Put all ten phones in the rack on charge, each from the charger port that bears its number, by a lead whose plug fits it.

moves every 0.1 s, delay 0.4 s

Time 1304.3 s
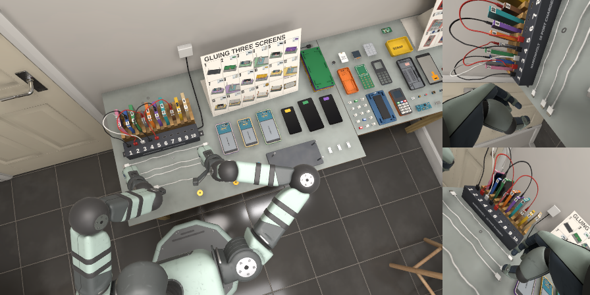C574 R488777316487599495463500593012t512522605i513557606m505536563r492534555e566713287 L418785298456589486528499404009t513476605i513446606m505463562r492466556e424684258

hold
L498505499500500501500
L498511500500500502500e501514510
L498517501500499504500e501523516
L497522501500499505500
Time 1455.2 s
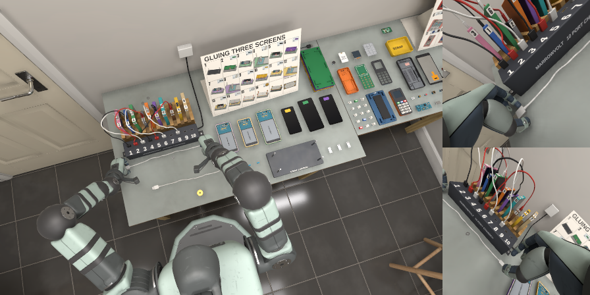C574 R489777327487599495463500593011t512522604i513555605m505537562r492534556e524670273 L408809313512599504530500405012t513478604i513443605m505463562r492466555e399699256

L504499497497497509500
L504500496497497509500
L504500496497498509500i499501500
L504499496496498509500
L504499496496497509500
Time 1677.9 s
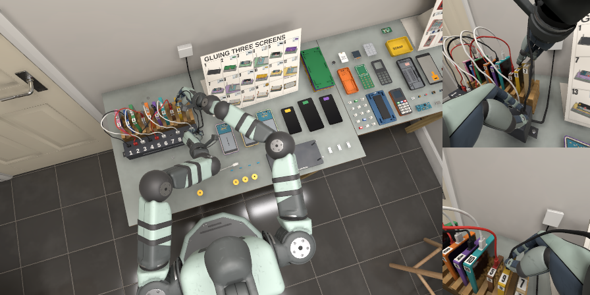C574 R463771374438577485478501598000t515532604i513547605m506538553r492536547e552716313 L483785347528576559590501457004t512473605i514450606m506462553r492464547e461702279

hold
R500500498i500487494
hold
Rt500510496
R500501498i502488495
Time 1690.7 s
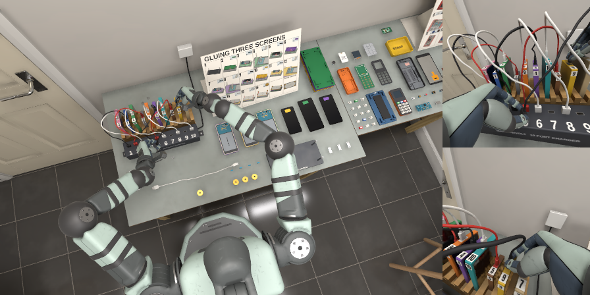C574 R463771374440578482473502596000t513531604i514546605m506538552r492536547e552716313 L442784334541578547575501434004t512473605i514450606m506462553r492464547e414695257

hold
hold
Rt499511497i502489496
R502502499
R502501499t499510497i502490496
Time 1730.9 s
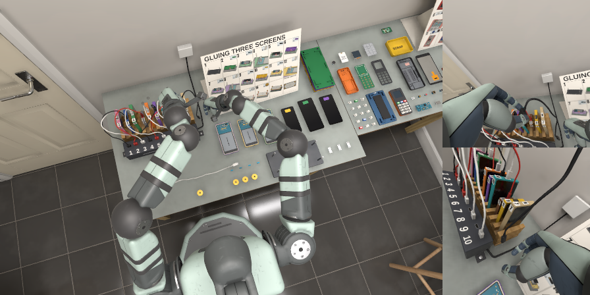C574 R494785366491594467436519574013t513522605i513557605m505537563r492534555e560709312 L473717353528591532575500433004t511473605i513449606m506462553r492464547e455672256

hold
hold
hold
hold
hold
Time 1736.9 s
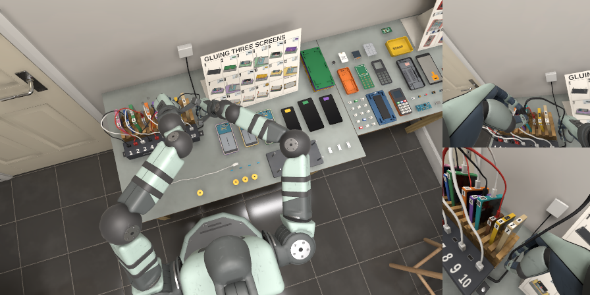C574 R484780364470593479458507590001t513529604i513548606m505537554r492535548e562708312 L468718348529589535577500436004t511473605i513449606m506462553r492464547e448671253

R497479505499504507500 L492524484502497498500
R496483505499504507500 L493526487502497498500
R495487505499503507500 L495528491502497498500
R493492505499503506500 L498528494502497498500
R491495506499502505500 L499527496502497499500
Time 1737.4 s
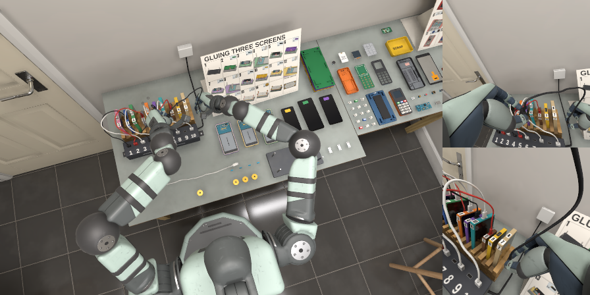C574 R483767366454587480463503593001t513530604i513548606m505538553r492536547e569706311 L461727339530586542581501441004t511473605i513449606m506462553r492464547e435671248

R488496506500502504500 L499525496502497499500
R486495506500502503500 L499526496502498499500i502508498
R485496504500502503500 L499526496502498498500
R485498504500501504500 L500527496502498498500
R486499504500501504500 L500527497502497499500
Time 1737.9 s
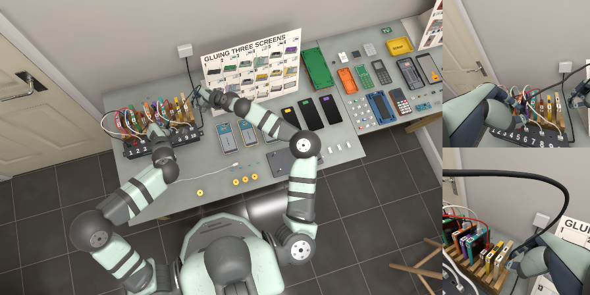C574 R480762369445581480468501595001t513530604i513548606m505538553r492536547e568707311 L459740336530583546584501445004t511473605i513449606m506462553r492464547e432674250

R487499504499502503500 L501528498502497499500
R487500502 L501528500502498499500
R487502501 L501528500e501518518
R488504500 L500528500501499499500
R490506500 L500528501501499499500
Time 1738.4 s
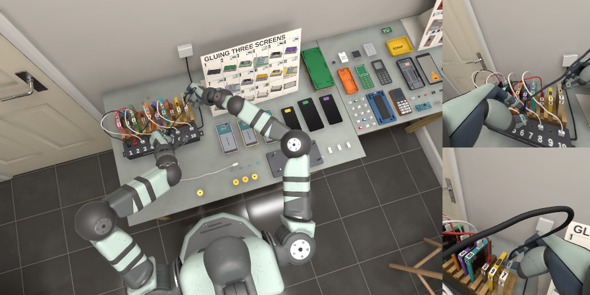C574 R471761373439577482470500596001t513530604i513548606m505538553r492536547e561710313 L459756335530581551586500450004t511472604i514449606m506462553r492464547e433680258

R493508500 L501527502501499500500
R495508499 L502527502501499500500
R497509499 L502525501
R498509499 L501522501
R499508498 L501516501
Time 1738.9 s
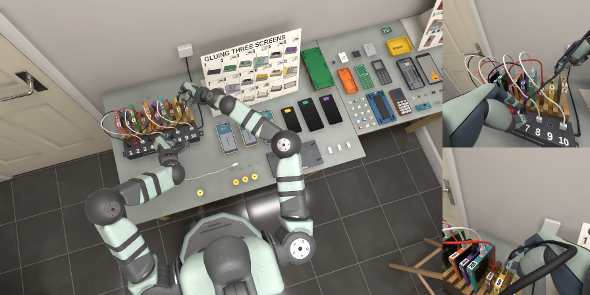C574 R465763374439577482471500596001t513530604i513548606m505538553r492536547e554713313 L459771336530579553587500451004t511472604i514449606m506462553r492464547e435689266

R500506498 L501511501
L501506500
hold
hold
Lt502491498i500510497
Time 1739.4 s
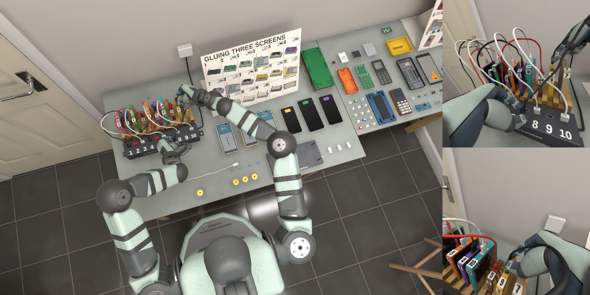C574 R463767374438577482472500596001t513530604i513548606m505538553r492536547e553715313 L460781337529579554588500452004t511472604i514449606m506462553r492464547e436695271

hold
hold
hold
hold
L501499499
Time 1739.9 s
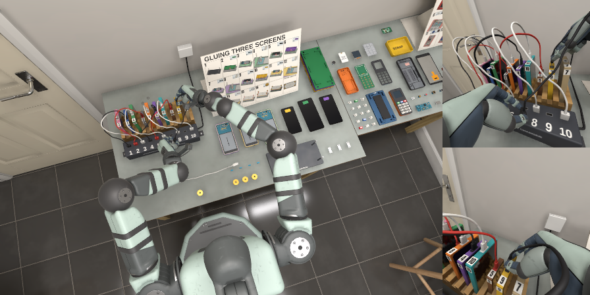C574 R464768374438577482472500596001t513530604i513548606m505538553r492536547e553715313 L460783337529579554588500452004t511472604i514449606m506462553r492464547e437696272

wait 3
L501499500500501500500
R500500498 L502499501500502500500
L502499501500503500500
R501501498 L502499502500504500500
L503500503500506500500
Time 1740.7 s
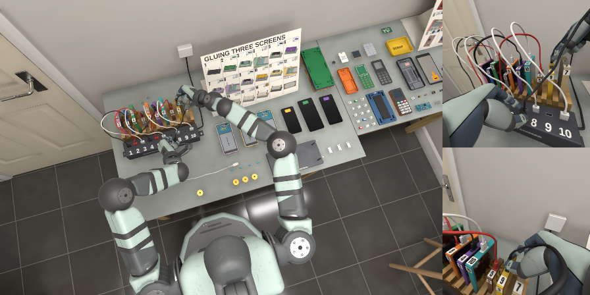C574 R464768374438577482472500596001t513530604i513548606m505538553r492536547e553715313 L460783337530579554588500452004t512472605i513449606m506462553r492464547e437696272

R501501499 L503500503501506500500
R501501499 L502500503501506500500
L502500502500505500500
R501500499 L501499502500504500500
L501499501500503500500
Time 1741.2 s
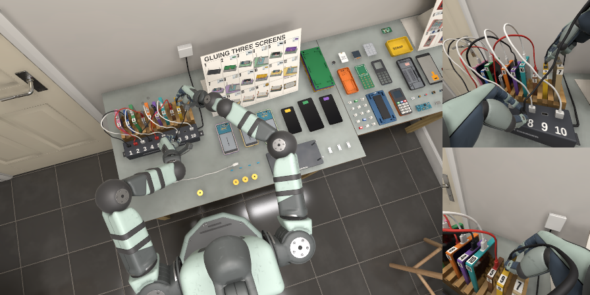C574 R464769374438577482472500596001t513530604i513548606m505538553r492536547e553716313 L462783339533579551584500445004t512472605i513449606m506462553r492464547e435696271

L501499500
hold
hold
hold
hold
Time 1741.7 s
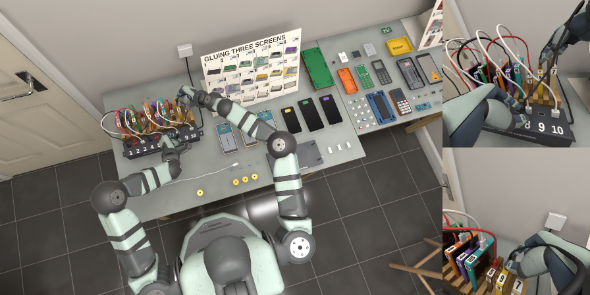C574 R464769374438577482472500596001t513530604i513548606m505538553r492536547e553716314 L462783341537579549580500439004t512472605i513449606m506462553r492464547e432696270

hold
hold
R500500498
R500501498
R500502498
hold
hold
R500500499
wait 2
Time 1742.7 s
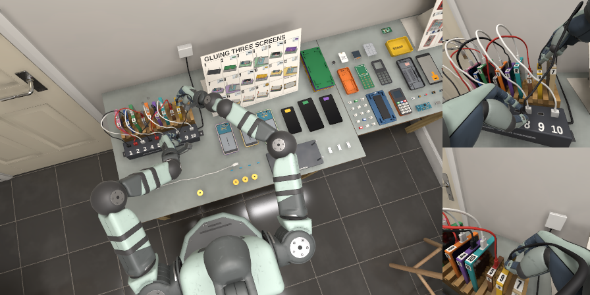C574 R464770374438577482472500596001t513530604i513548606m505538553r492536547e553716314 L462783341537579549579500439004t512472605i513449606m506462553r492464547e432696270

hold
L497499498500502500500
L492500497500503500500
L486500495500504500500
L482501493500506500500
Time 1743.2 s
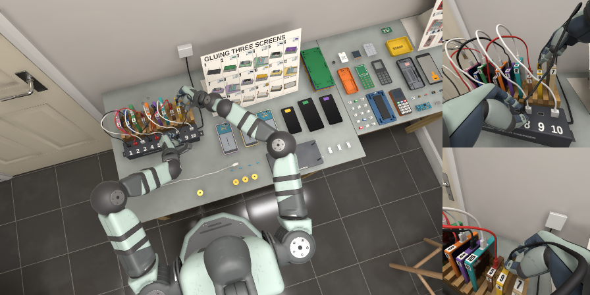C574 R464770374438577482472500596001t513530604i513548606m505538553r492536547e553716314 L462783341537579549579500439004t512472605i513449606m506462553r492464547e432696270

L479501492501507500500
L478502492501507500500
L477502492500508500500e469508479
L477501492500508500500
L478500492500507500500
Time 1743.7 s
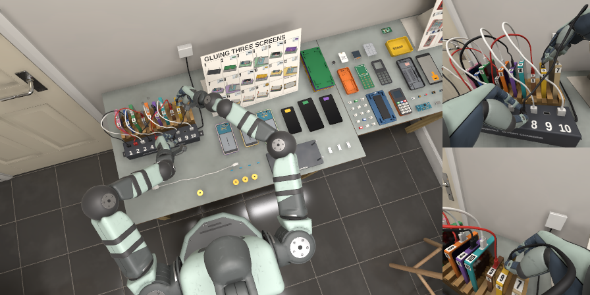C574 R464770374438577482472500596001t513530604i513548606m505538553r492536547e553716314 L457784339541579546575500434004t512472605i513449606m506462553r492464547e422696264

L482500493500507500500
L486500494500506500500
L490500496500504500500
L495500498
hold
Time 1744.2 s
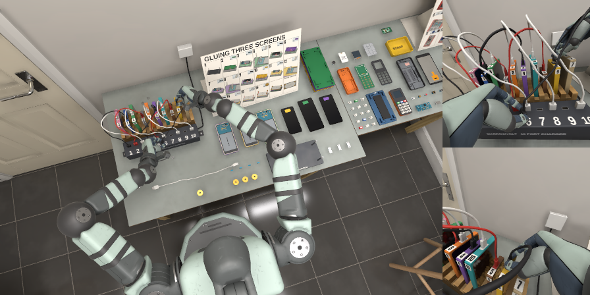C574 R464770374439577482472500596001t513530604i513548606m505538553r492536547e553717314 L446784335546579542567501425004t512472605i513449606m506462553r492464547e411699255

hold
L501499499
hold
Lt500491497
hold
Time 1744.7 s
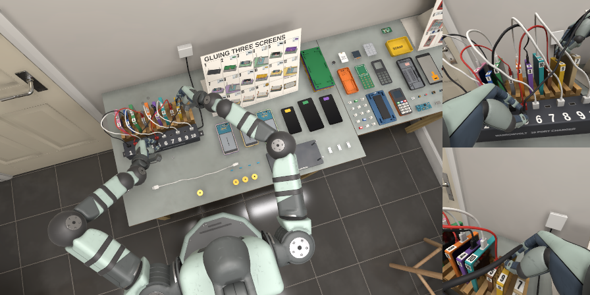C574 R464770374439577482472500596001t513530604i513548606m505538553r492536547e553717314 L441785334548579539562501421004t512472605i513449606m506462553r492464547e406700251

hold
L501499499500501500500
L501498499500502500500
L501498500500503500500
L502498500500505500500
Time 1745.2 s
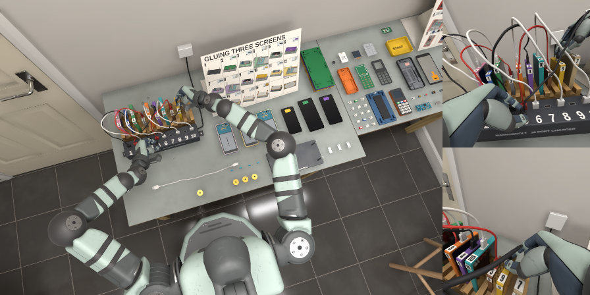C574 R464770374439577482472500596001t513530604i513548606m505538553r492536547e553717314 L441785333548579539562501421004t511472604i513449606m506462553r492464547e406700251

L503499500500506500500
L504498500500506500500
L504498499500506500500
L503498499500505500500
L503499499500504500500
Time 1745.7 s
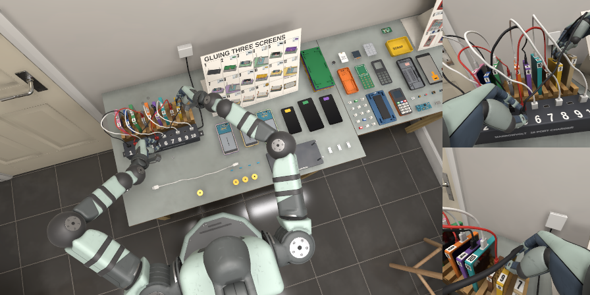C574 R464770374439577482472500596001t513530604i513548606m505538553r492536547e553717314 L442784334550579536558500419004t511472604i513449606m506462553r492464547e406700250

L503499500500503500500
hold
hold
hold
hold
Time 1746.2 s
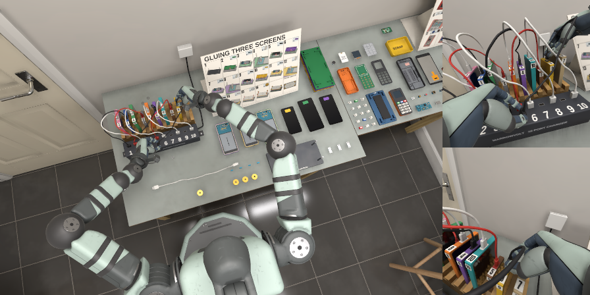C574 R464770374439577482472500596001t513530604i513548606m505538553r492536547e553717314 L443784334553579531550500414004t511472604i513449606m506462553r492464547e405701249

hold
hold
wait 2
Lt502491497
hold
hold
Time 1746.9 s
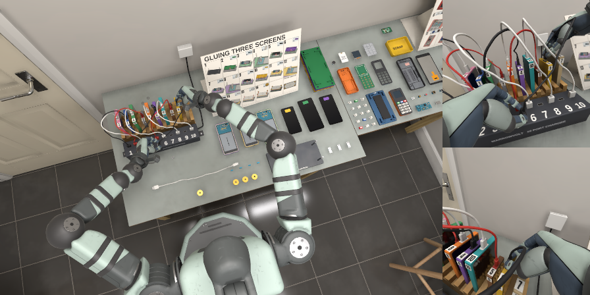C574 R464770374439577482472500596001t513530604i513548606m505538553r492536547e553717314 L444784334554579530549500413004t511472604i513449606m506462553r492464547e405701249

Rt501510497i502489496
R501500499t501511497
R501501499
hold
R501501499
hold
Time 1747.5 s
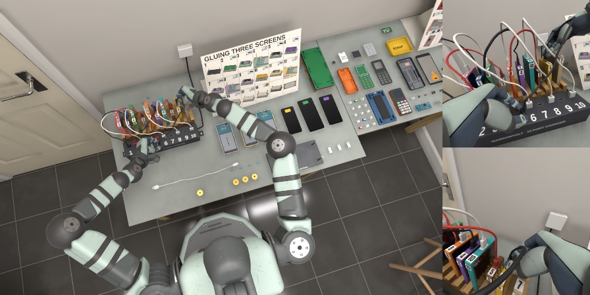C574 R464770374438577482472500596001t513529605i513548606m505538553r492536547e553717314 L444784334554579530549500413004t511472604i513449606m506462553r492464547e405701249

R501502499
hold
hold
hold
R500501498501500499500t501512496i502488496
R500501498501500496500
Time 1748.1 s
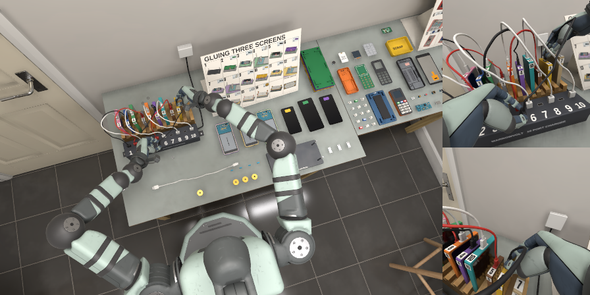C574 R464770374438577482472500596001t513530605i514548606m505538553r492536547e553717314 L444784334554579530549500413004t511472604i513449606m506462553r492464547e405701250

R500501498501500494500
R500502498502500494500
R500502498502500494500
R500502499502500493500
R500502499502500493500
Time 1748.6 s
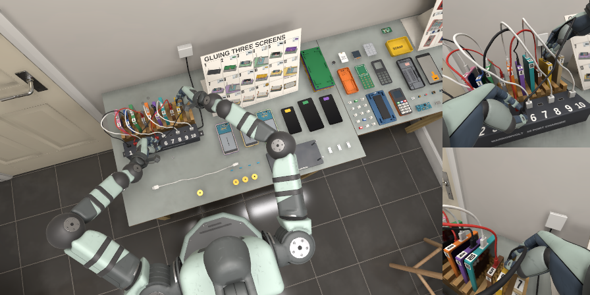C574 R464771374440578483472499596001t513530605i514548606m505538553r492536547e552716313 L444784334554579530549500413004t511472604i513449606m506462553r492464547e405701250

R500502498502500493500
R501503499501500494500
R501503499
hold
hold
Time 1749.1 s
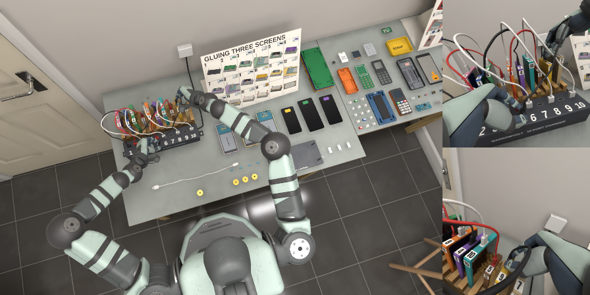C574 R463771374449585486471499596001t514530605i514548606m505538553r492536547e548713312 L444784334554579530549500413004t511472604i513449606m506462553r492464547e405701250

hold
hold
hold
hold
Rt500517493i503482492
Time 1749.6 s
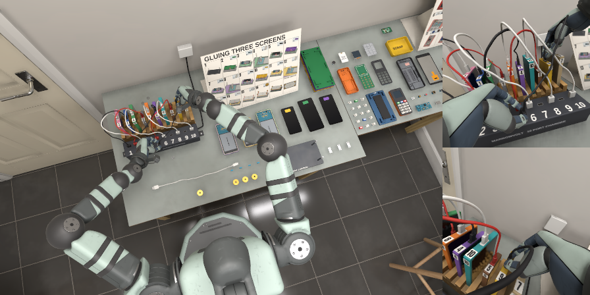C574 R463771374453587487471499596001t514530605i514548606m505538553r492536547e545712311 L444784334554579530549500413004t511472604i513449606m506462553r492464547e405701250

Rt500520492i503480491
R502504498t501520492i504479491
hold
R502505497
hold
hold
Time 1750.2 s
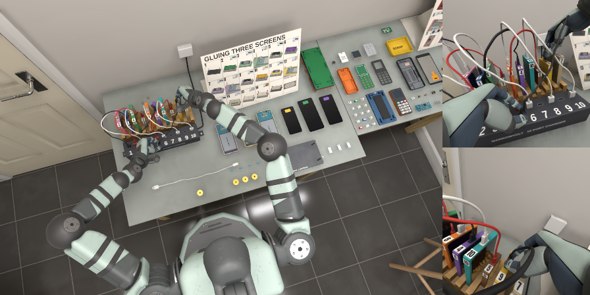C574 R463771374453587487471499596000t514530604i513548606m505538553r492536547e545712311 L444784334554579530549500413004t511472604i513449606m506462553r492464547e405701250

hold
hold
R502505498
hold
R502506498
hold
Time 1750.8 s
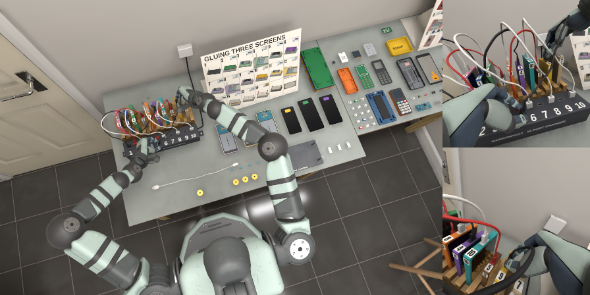C574 R463771374453587487471499596000t514531604i514548606m505538553r492536547e546712311 L444784334554579530549500413004t511472604i513449606m506462553r492464547e405701250

hold
hold
hold
hold
hold
